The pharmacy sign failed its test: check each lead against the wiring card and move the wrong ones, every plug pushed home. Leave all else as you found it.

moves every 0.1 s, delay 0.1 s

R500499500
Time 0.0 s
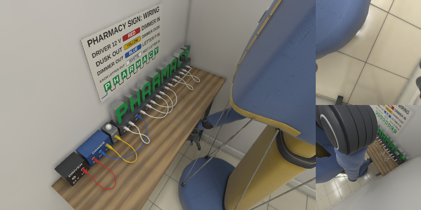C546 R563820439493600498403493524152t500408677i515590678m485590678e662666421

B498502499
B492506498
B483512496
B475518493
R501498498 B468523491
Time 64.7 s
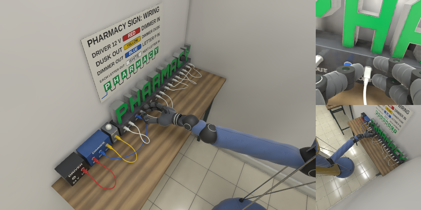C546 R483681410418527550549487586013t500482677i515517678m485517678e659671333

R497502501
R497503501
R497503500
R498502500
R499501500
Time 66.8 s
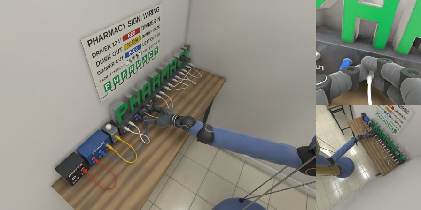C546 R481684411418527550549487586000t500490675i515499674m485514678e657671334

R504498497i500487493
R505498496
R506498495
R507498494
R508498494
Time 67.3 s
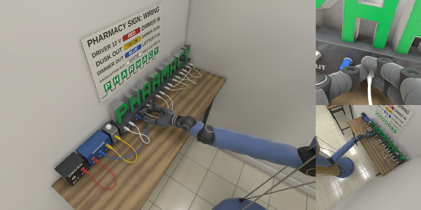C546 R482684410418527550549487586000t500490675i515499675m485514678e659671333

R507498495
R505498496
R504499496
R503500496
R502499497
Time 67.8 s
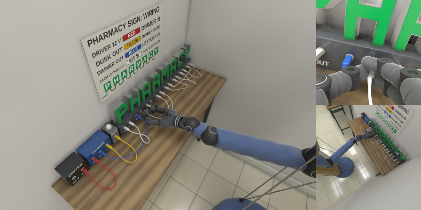C546 R485684408418527550549487586000t500490674i515499675m485514678e661671331

hold
hold
hold
R501494499
R502489499
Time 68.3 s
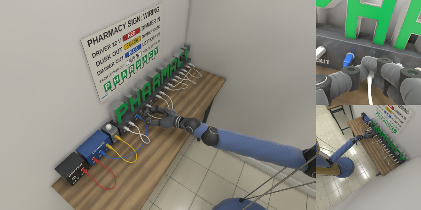C546 R486683408418527550549487586000t500490674i515499675m485514678e662671331

R503486499
R503485500
R506485504
R509486507
R511489510500501500500e507501509
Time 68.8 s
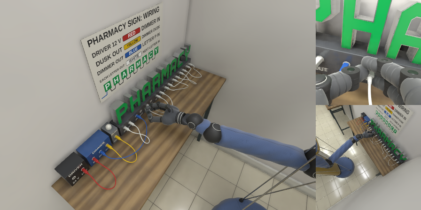C546 R489676410418527550549487586000t500490674i515499675m485514678e663671331

R511492513
R511495516
R511497516
R510499514
R511501515
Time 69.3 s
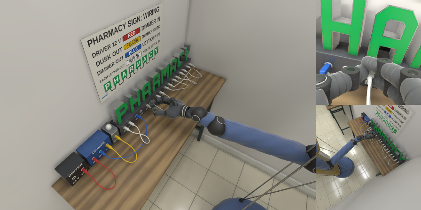C546 R494674418418527551549487586000t500490674i515499675m485514678e668672337

R511503515500501500500
R510504514
R507507512
R504511511
R501512508
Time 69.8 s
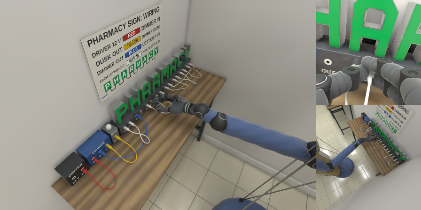C546 R499678427419527552550487586000t500490674i515499675m485514678e671672341

R500512506
R498511503500501500500
R498508501
R499503500
hold
